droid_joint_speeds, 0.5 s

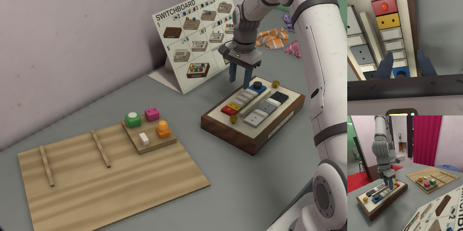R joints 34 51 79 0 50 53, 589 -364 118, 0 0 -100, 100 4 0, 45. Torso joints 554. Base. Camera -36 465 788, 59 -51 -62, -66 -75 -1

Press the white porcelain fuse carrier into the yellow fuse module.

[-0.36, -0.13, 0.34, 0.01, -0.21, 0.56, 0.53, 0.000, 0.000, 0.000, 0.000]
